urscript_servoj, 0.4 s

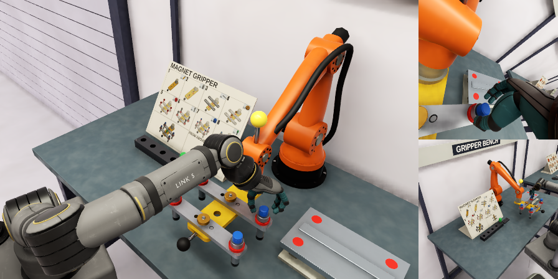R joints -92 -58 -85 96 -83 62 43, 510 -237 192, 0 -1 -100, 88 -47 0, 38, tips 13 14 104, 18 65 105, 4 65 105. Torso joints 555. Base. Camera 105 -602 782, 45 67 -60, 83 -55 1
servoj([-1.5983, -1.0152, -1.4872, 1.6786, -1.4424, 1.0844, 0.7519])
rq_move(135)
set_thumb([0.013, 0.014, 0.104])
set_index([0.018, 0.065, 0.105])
set_middle([0.004, 0.065, 0.105])
set_torso([0.555])
set_base([0.000, 0.000, 0.0000])

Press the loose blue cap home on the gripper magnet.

servoj([-1.5973, -1.0163, -1.4900, 1.6832, -1.4452, 1.0806, 0.7556])
rq_move(160)
set_thumb([0.013, 0.019, 0.104])
set_index([0.018, 0.060, 0.105])
set_middle([0.004, 0.060, 0.105])
